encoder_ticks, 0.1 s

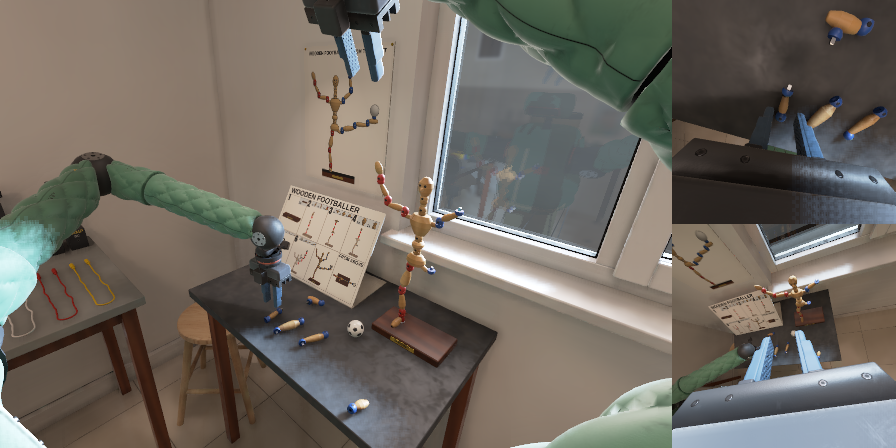R joints 127 37 -71 106 -82 97 -110, 624 -71 648, 61 19 -77, 12 -98 -15, 32. L joints 111 55 -115 121 95 -76 73, 657 248 63, 2 0 -100, 16 -99 0, 29. Torso joints 471. Camera 216 -413 630, 66 64 -39, 70 -72 2
3497,2474,1239,3255,1111,3153,798,32,3307,2671,735,3428,3124,1178,2873,29,471

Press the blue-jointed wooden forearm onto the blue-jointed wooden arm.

3497,2474,1239,3255,1111,3153,798,32,3303,2673,734,3427,3122,1180,2874,29,471
